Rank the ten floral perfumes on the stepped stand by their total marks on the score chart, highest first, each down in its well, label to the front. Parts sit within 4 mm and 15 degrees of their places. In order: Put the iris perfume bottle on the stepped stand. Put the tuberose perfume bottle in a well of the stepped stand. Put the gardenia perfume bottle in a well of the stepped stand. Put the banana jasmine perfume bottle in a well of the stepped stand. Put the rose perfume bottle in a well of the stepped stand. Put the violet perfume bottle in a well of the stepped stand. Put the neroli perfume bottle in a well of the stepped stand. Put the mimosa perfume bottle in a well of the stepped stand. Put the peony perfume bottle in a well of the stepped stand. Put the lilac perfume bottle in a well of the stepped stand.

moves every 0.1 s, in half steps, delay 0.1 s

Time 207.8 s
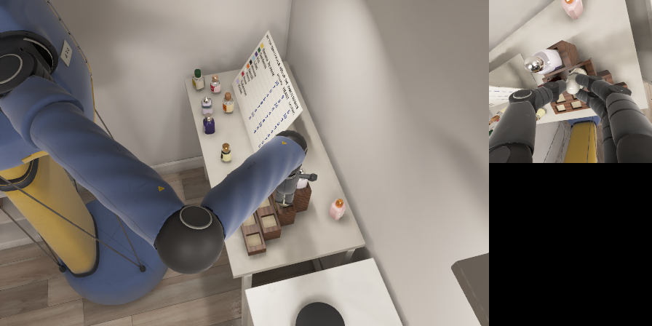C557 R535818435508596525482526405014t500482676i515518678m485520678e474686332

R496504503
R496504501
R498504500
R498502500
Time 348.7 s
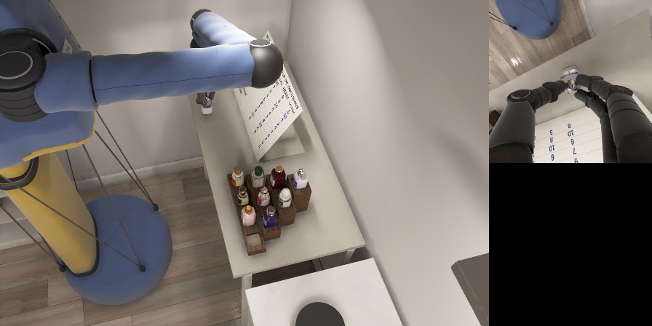C557 R464837545500600501522499598015t500481675i515519677m485518677e509705458

R508484450498472502500
R509486444498470502500
R511486442500468500500
R510488440500466500500
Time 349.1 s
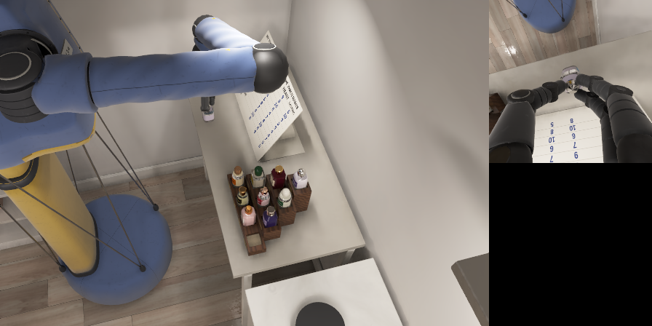C557 R466835533499600501500499600015t500481675i515519677m485518677e511700447

R510488438498466500500
R510488438498466500500e507470444
R510486438500466500500
R510486438500466500500
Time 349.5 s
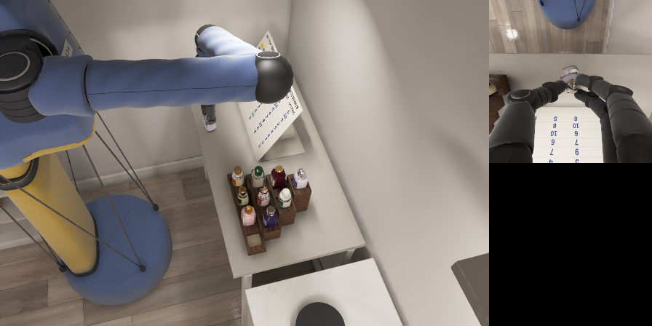C557 R469832519499600500474499597015t500481675i515519677m485518677e512694435

R510492438498468500500
R510490440498468500500
R510488440500466500500e498476438
R508488438500466500500e496476438
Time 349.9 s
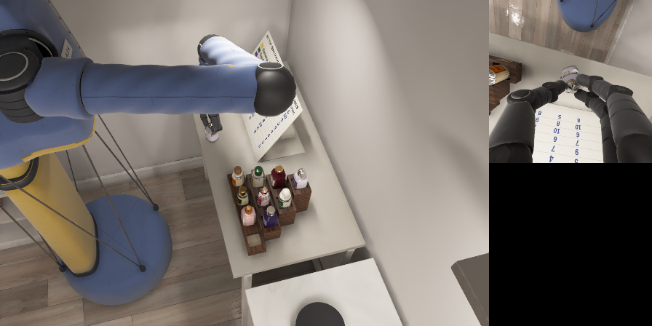C557 R472831506499600500451499587015t500481675i515519677m485518677e512690422

R510488436498466500500e494480438
R510488436498466500500e493480432
R512488435500466500500e490480427
R511488431500466500500e487482421
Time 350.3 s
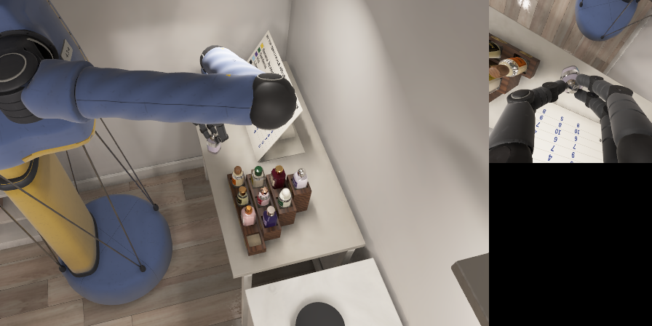C557 R474829492499600500431499572015t500481675i515519677m485518677e510686408

R514490423498468500500e484486411
R515490419498470500500e479484408
R516492414500472500500e474482401
R518492414500474500500
